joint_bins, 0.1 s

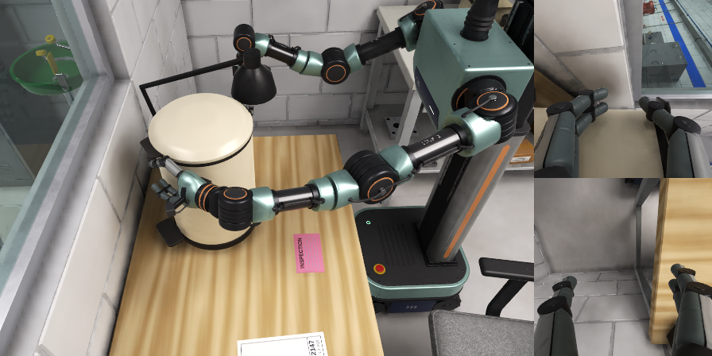R joints 57 0 58 0 -116 -90, 657 -237 102, 0 0 -100, 0 100 0, 126, tips 0 -75 146, 12 74 147, -12 74 147. L joints 71 20 28 78 -57 101, 855 315 298, 80 -58 -16, 5 -20 98, 43, tips 0 31 146, 12 -29 147, -12 -29 147. Torso joints 587. Camera 605 971 985, 0 -68 -73, -100 3 -2

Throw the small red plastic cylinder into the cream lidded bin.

128 128 128 128 128 128 255 128 128 128 128 128 128 128 128 128 129 131 124 129 126 121 88 128 128 128 128 128 128 128 128 128 128
